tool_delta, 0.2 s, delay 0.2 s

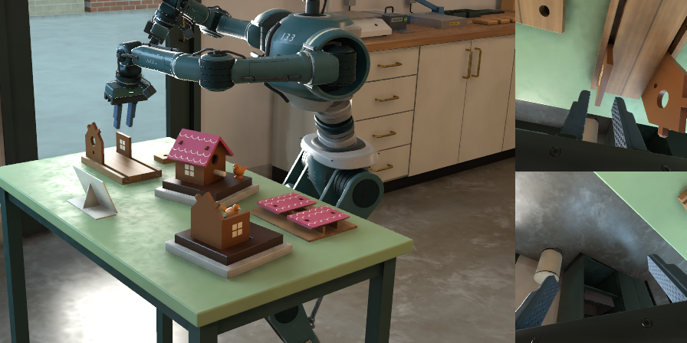R -326 438 2381, -42 91 -1, 2 0 -100, 110. L -358 566 2115, -16 97 20, -78 0 -63, 28. Base. Camera 678, 1 31 95, 100 -3 0

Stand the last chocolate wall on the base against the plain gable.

R500500500 L499500506500500501500
